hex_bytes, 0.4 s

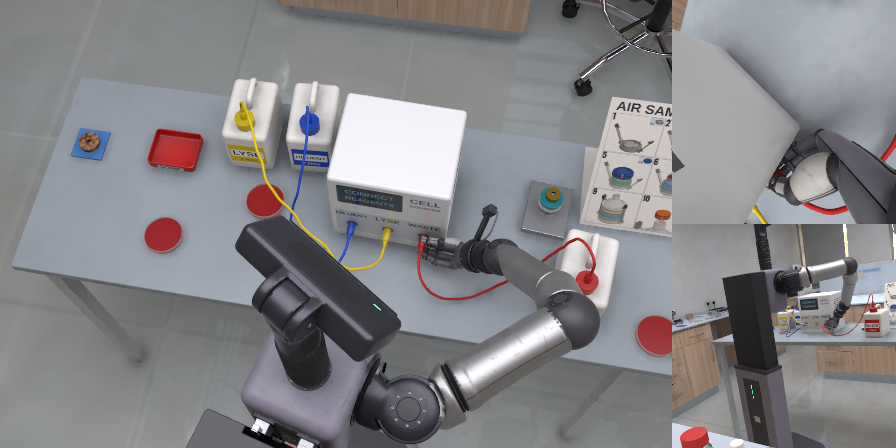R 93 1618 703, -90 15 40, 19 98 5, 9, tips 13 28 104, 16 50 106, 2 50 105, -10 45 102. Base. Camera 2538, -5 91 42, 100 6 0

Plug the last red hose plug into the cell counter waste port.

7FE8007FA800800800A427DF64E87C80A94E8487FC8DD8257FA8BD80F800800800
